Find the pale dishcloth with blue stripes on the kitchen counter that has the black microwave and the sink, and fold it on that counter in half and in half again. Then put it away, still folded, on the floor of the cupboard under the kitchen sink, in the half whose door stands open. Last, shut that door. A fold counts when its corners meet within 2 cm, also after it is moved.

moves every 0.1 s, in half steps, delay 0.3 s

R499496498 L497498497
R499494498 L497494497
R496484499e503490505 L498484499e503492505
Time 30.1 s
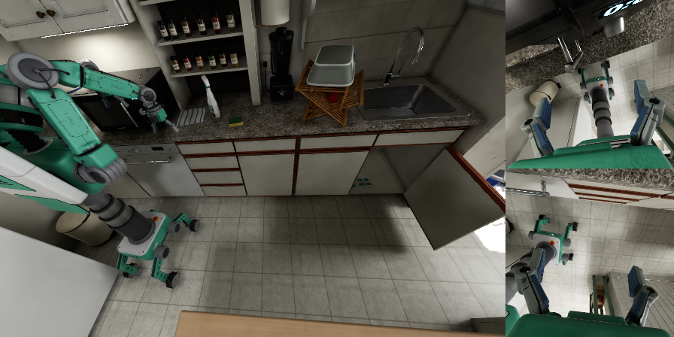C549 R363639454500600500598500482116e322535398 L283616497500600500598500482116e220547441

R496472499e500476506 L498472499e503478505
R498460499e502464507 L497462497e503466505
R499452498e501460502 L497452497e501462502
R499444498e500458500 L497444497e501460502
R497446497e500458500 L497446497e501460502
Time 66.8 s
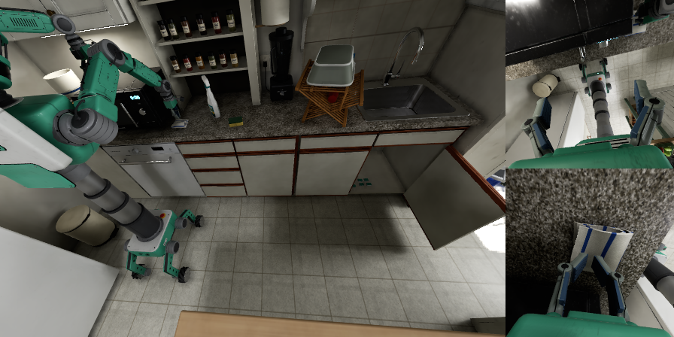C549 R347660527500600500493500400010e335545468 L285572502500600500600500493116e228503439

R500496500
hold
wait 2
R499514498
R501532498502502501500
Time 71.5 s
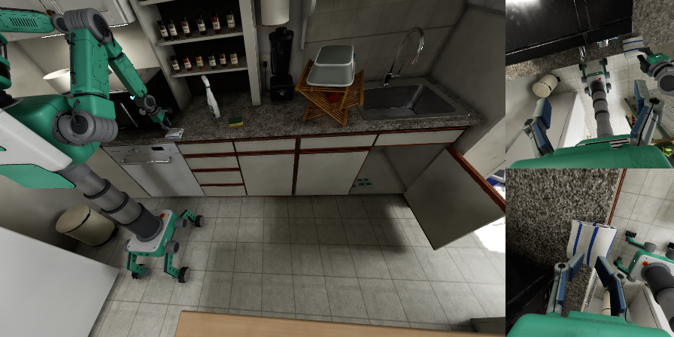C549 R345653490502596529494529404021e350519453 L285572502500600500600500493116e228503439

R496526484538500497527
R496534491540500498500
R497540495540500498526
R499540498540500498500
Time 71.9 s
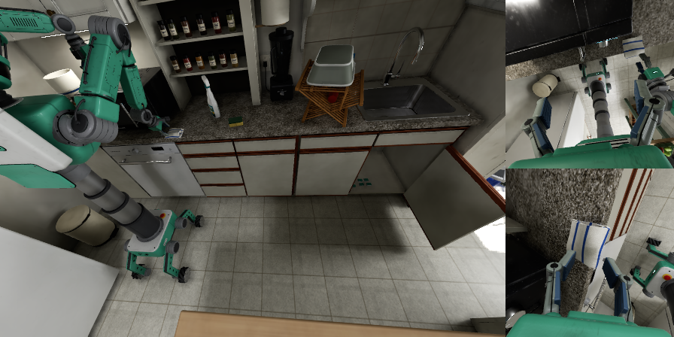C549 R345656481503583556495556417046e361528459 L285572502500600500600500493116e228503439

R498538499538500497500
R498534506534500496500
R498528514528500497500e481580516
R500518523517500498500
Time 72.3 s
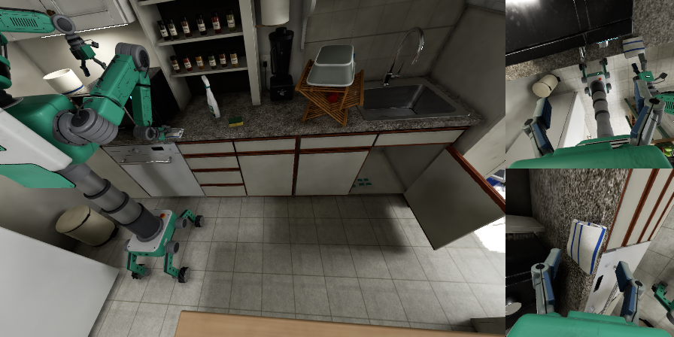C549 R345664480504564577496577436085e362554470 L285572502500600500600500493116e228503439

R499510527508500500500
R500504525
R499500518
R499496510
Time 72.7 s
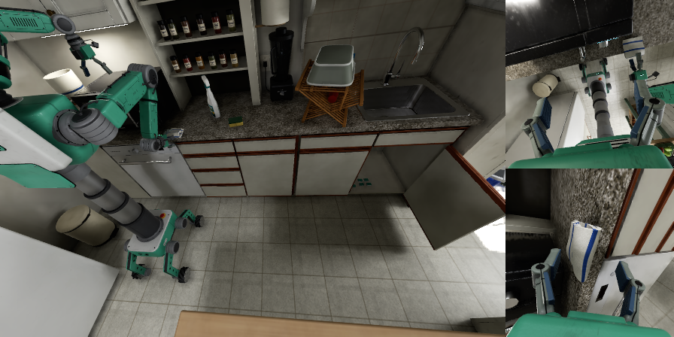C549 R345671483505548587497588452085e359572474 L285572502500600500600500493116e228503439

hold
R498496499
hold
hold
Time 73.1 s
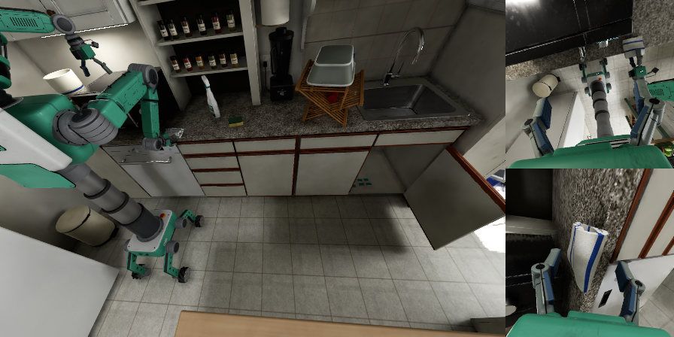C549 R345672487505547588497588453085e359571474 L285572502500600500600500493116e228503439

hold
R499496498501502498475
R499496498501502498460
R497498497500502500460
R497498497500500500460
hold
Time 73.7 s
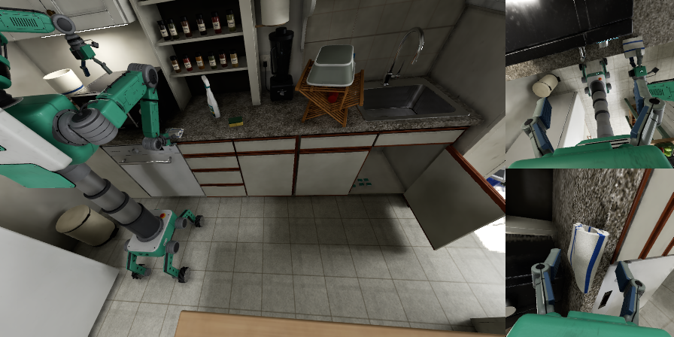C549 R346672487506547588497588453085e359571474 L285572502500600500600500493116e228503439

R498496499500500500484
R498492499
R498488499502500501490
R498488499502500499490
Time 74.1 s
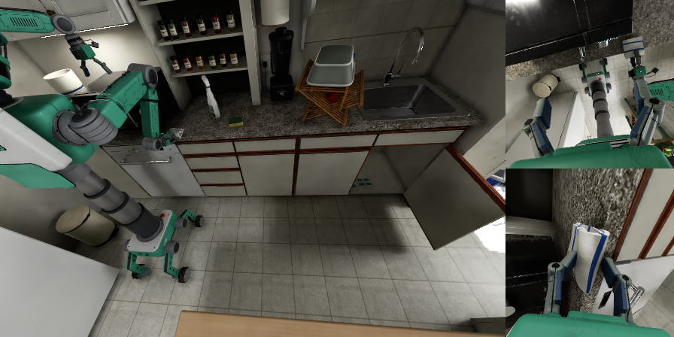C549 R345672487506547588497588453037e359571474 L285572502500600500600500493116e228503439

R498490499500500500490 L495498497
R498494499498500499490 L488500489
R498494499498500499493 L480500480
R498484499496500501493 L471502468
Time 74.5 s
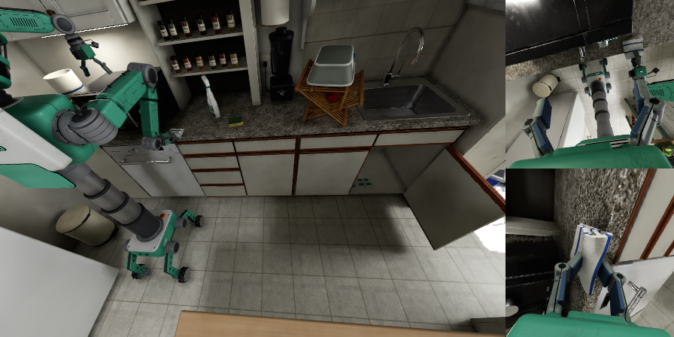C549 R345670488507546588497589454017e359570474 L285572502500600500600500493116e228503439

R499472498491500502494 L463504461
R498458499485500500494 L459504458
R499450502479500501494 L459504458
R504448501477500500500e511396468 L459506458
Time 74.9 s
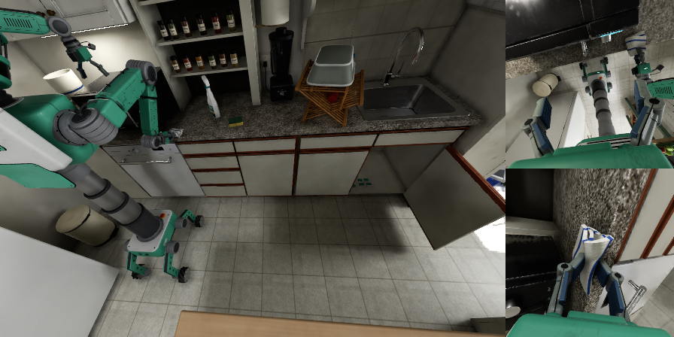C549 R345668488506549587496587451011e360567474 L281574498500600500600500493116e225501436

R511452497477500500500e512400462 L461506459
R525456492473500501500e525398451 L461504459
R540460488464500503500e537396437 L461504459
R550468482462500503500e539402432 L461506459e458490487
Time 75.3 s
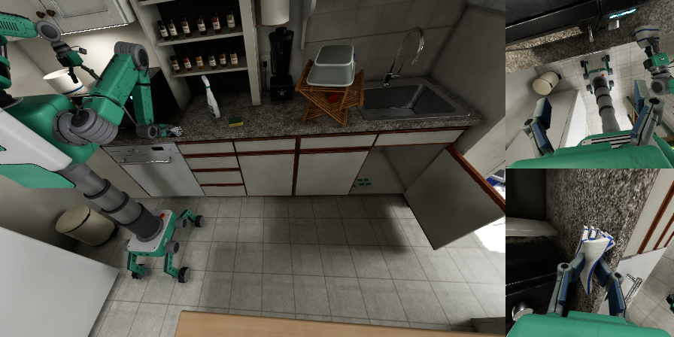C549 R346660488506559580496581441011e362549469 L274575491500600500600500493116e218496430

R557474478460500502500e534418432 L461506459e445496496
R560484476462502503500e530438442 L461506461e440498499
R564490475464502503500e527454453 L459504460e440500499
R570506469471500501500 L461504461e442502499
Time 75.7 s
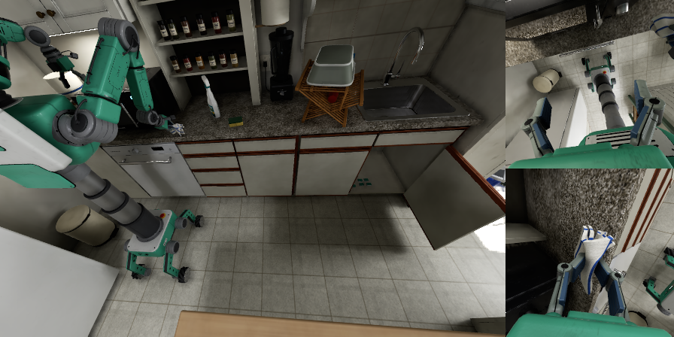C549 R355652486504578563495563423010e369529457 L265577481500600500600500493116e211492424

R580518463477500500500 L461506461e442504501
R583530460482500499500 L461506459e442508501
R583534460483500502500 L461506459e440510501
R583536460484500500500 L461506459e440512501
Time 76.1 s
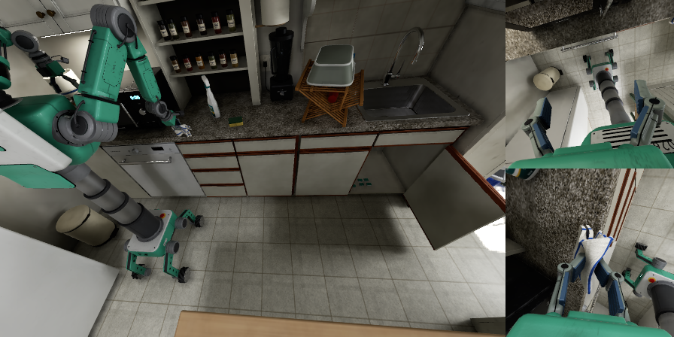C549 R370652480503590544494544410010e377519446 L257579473500600500600500493116e198492422

R583536460484500500500 L461504461e442514501
R581538459482500499500 L461504461e440516501
R580538457482502499500 L459506458e439520503
R573538451485502500500 L461506459e439522503
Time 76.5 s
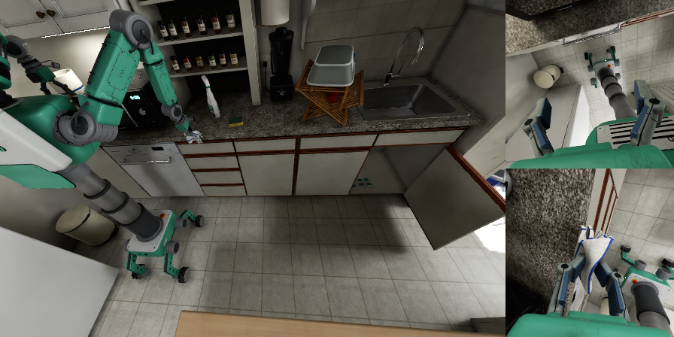C549 R388660472502594534494534406010e392524442 L249580465500600500600500493116e185494421

R564542444488502499500 L459506460e441524503
R555546438494504498500 L461506459e441528503
R548548434498508499500 L463506461e443530504
R541550428500508500500 L467506467e450530510
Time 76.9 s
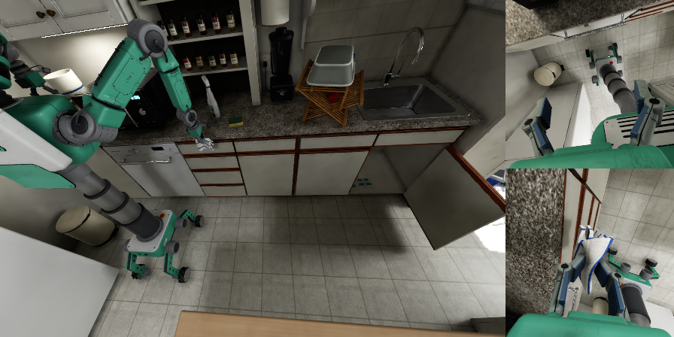C549 R405669463502597524493524403010e404531437 L241582457500600500600500493116e171498420

R539550423500508500500 L476502475e462526513
R538552425501508498500 L485500486e479516511
R538552425501510498500 L493500494
R538552425500510500500
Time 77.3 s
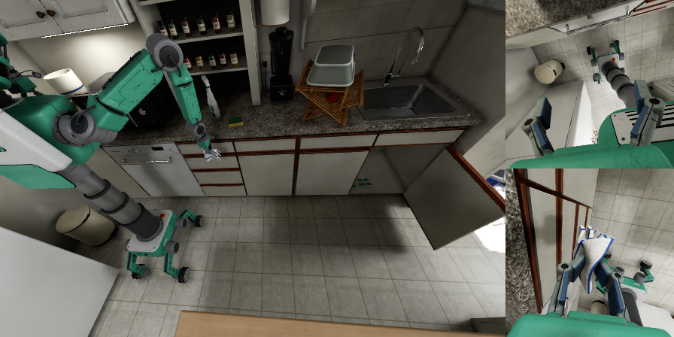C549 R415680448503597522489523403010e417541430 L234584449500600500600500493116e159504421

R538552425500510500500
R536552425500508500500
R534552426500508500500
R524552438502510499500
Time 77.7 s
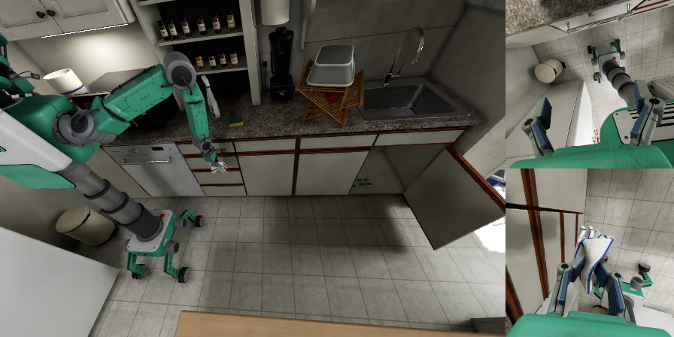C549 R424692433504597523483523404010e428553418 L233584449500600500600500493116e156506422

R511556451502510499500
R491562473507510498500
R473562491511510497500
R473544499509508496500
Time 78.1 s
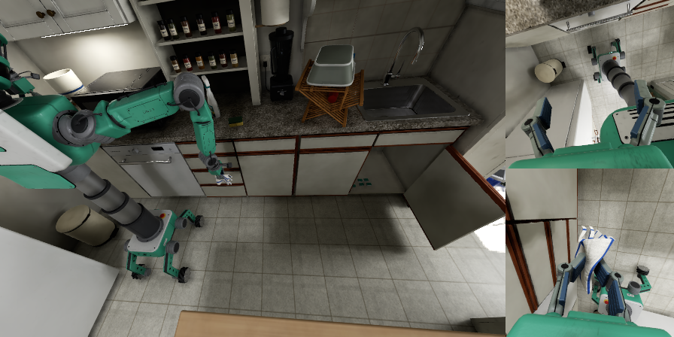C549 R430704419506597524478525406010e436566403 L233584448500600500600500493116e156506422

R481524503
R483514508504502499500
R484514506504504499500
R484516504504504499500
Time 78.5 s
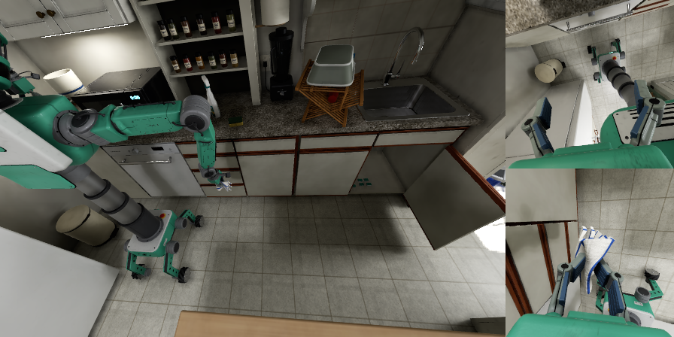C549 R426716417509595529473530408010e439581392 L233584449500600500600500493116e156506422

R484516506506504500500
R481516508506504500500
R472528511507504498500e485538564
R456550519511506497500e472566592
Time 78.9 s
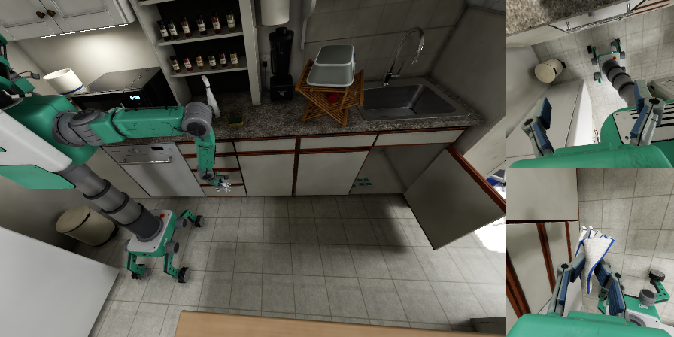C549 R423720418510595531472532409010e438587391 L233584449500600500600500493116e156506422

R442568524514508495500
R438572525514510495500
R443564520514508495500
R455550515511506497500
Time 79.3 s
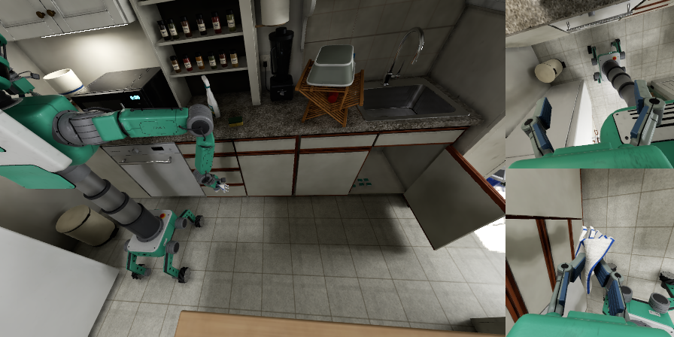C549 R416729422513592536470538413010e435596405 L233584449500600500600500493116e156506422

R471530509509504498500
R487512503
hold
hold
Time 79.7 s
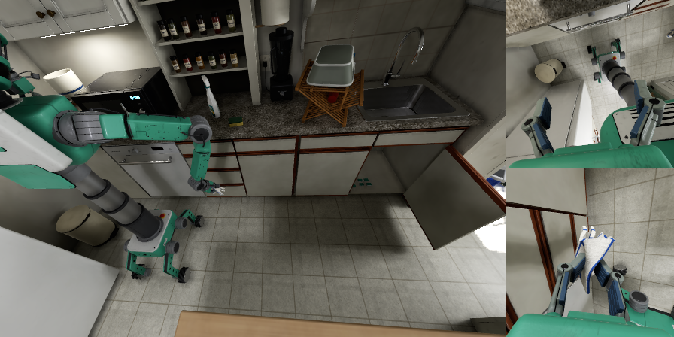C549 R406743426517589542467546418010e425615417 L233584449500600500600500493116e156506422

hold
R500496500502502499500
hold
L495496495
hold
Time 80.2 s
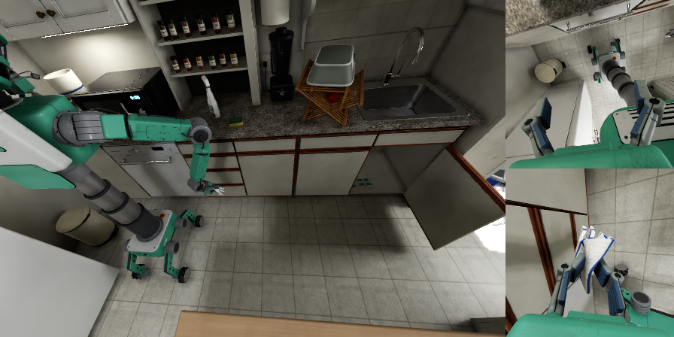C549 R405744426518588543467547418010e423617418 L233584449500600500600500493116e156506422

L495496497
hold
hold
hold
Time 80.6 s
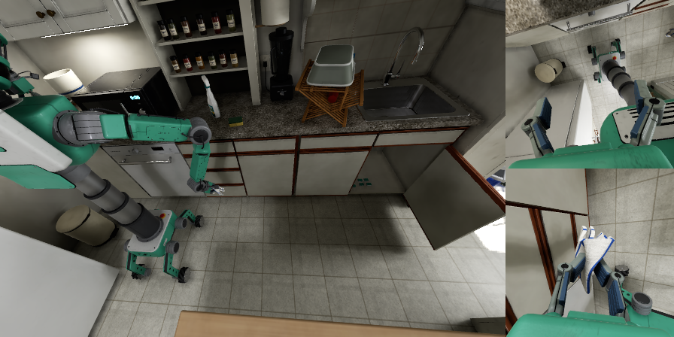C549 R405744426518588543467547418010e423618418 L233584448500600500600500493116e156506421

B500498500
B500495500
B501491500
R501498498 B501487501
B501483501
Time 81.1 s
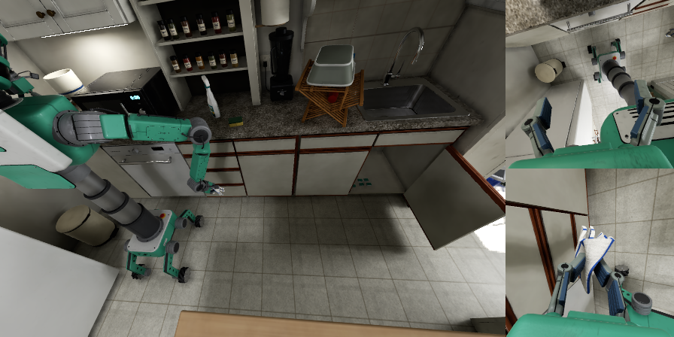C549 R405744426518588543467547418010e423618418 L233584448500600500600500493116e156507421

B501479501
B502476501
B502472501
B502469501
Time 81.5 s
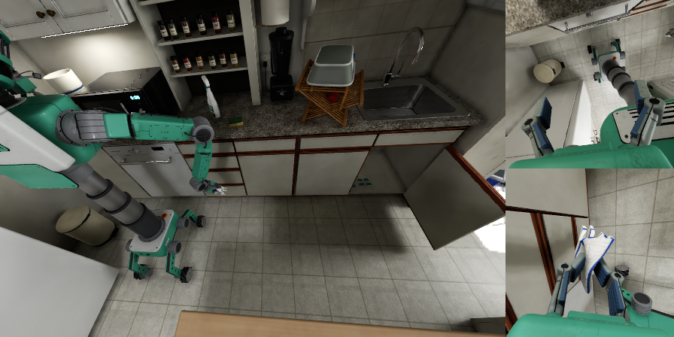C549 R409743427519588543467547418010e428618418 L237584448500600500600500493116e161506421

B502465501
B502462501
B503459501
B503455501
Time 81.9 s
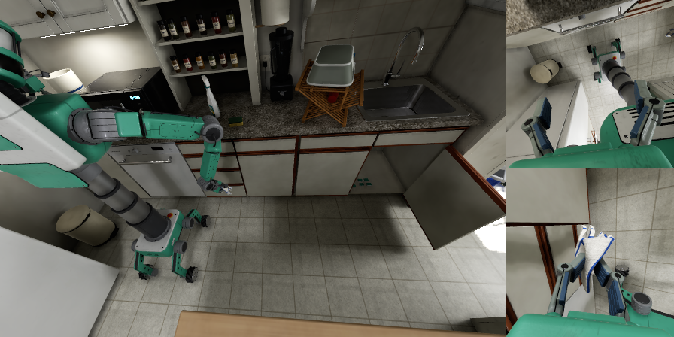C549 R421743427518588543467547418010e440618419 L249584448500600500600500493116e172506421

B503452502
B503449502
B504446502
B504443502
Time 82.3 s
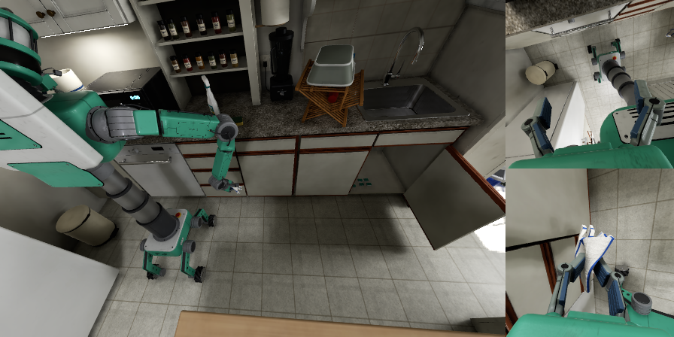C549 R438743427518588544467547418010e457618419 L266584448500600500600500494116e190506420

B504440502
B504438502
B504435502
B504434502
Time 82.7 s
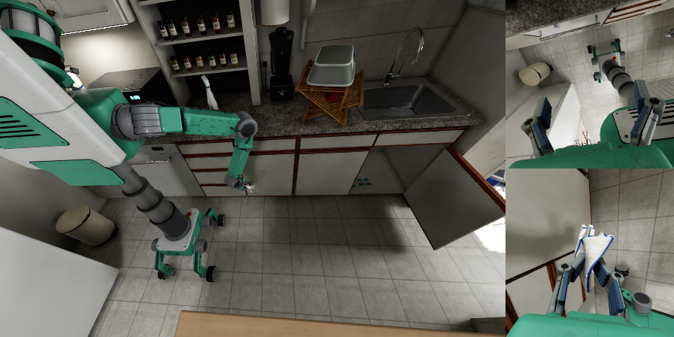C549 R461743428518588544468547418010e480618420 L288584448500600500600500494116e212506420

B504432502
B505430503
B505428503
B505426503
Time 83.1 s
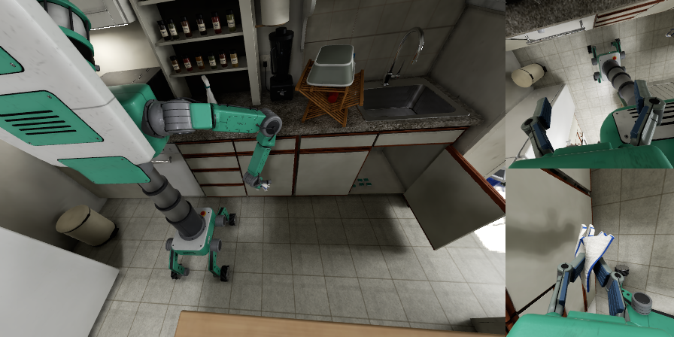C549 R488743429518588544468547418010e507618421 L315584447500600500600500495116e239506419

B505426502
B505425502
B505424503
B505423503
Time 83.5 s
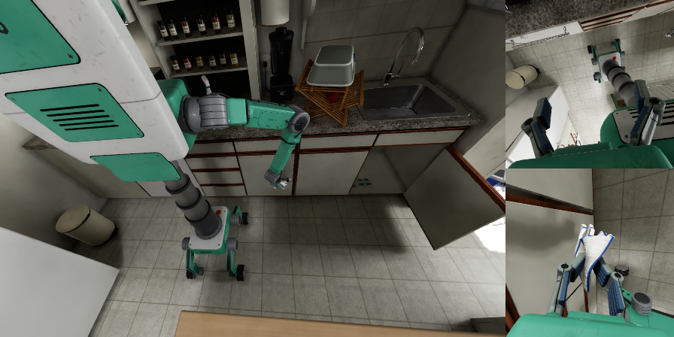C549 R518743430517588544469547417010e537618423 L345584448500600500600500496116e269506418

B505422503
B505422502
B505422502
B505422503
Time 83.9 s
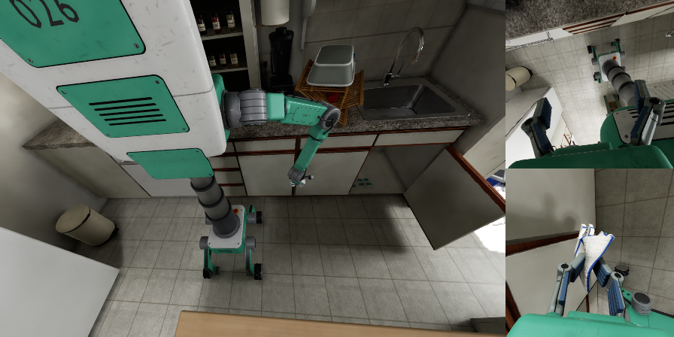C549 R550743432517588544469547417010e569618424 L377584448500600500600500496116e301506418

B505422503
B505423503
B505424502
B505425502
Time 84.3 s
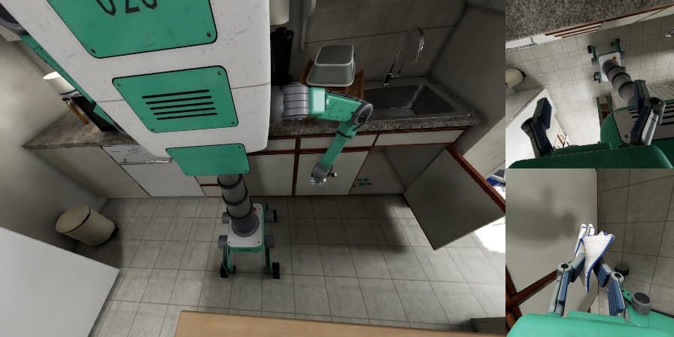C549 R583744434516588544470547417010e602618426 L410584448500600500600500497116e335506418

B505425503
L497498497 B505426503
B505428503
B504430502
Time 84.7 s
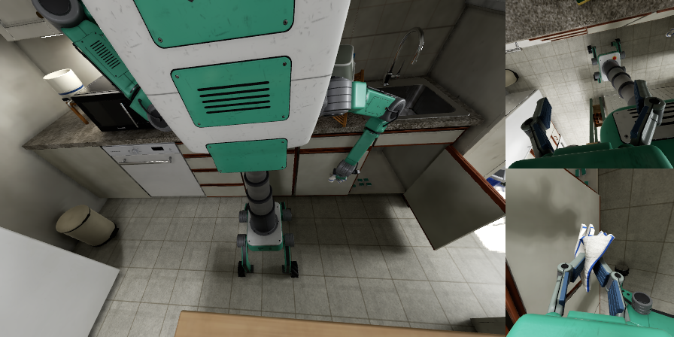C549 R616744436516588544470547417010e634618429 L443584449500600500600500498116e367506418

B504431502
B504433502
B505436502
B504438502
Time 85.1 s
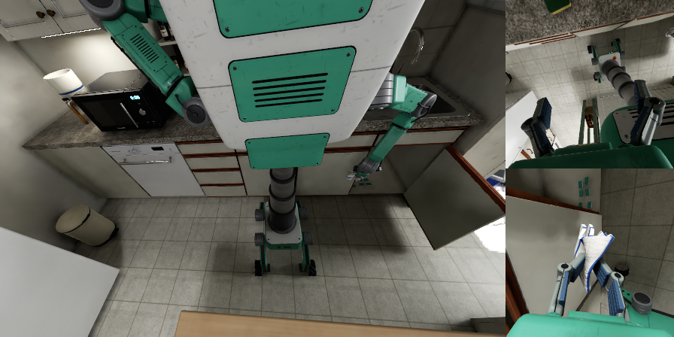C549 R646744438516588544471547417010e665618431 L473583450500600500600500499116e397506419

B504440502
B504443502
B504446502
B503448502
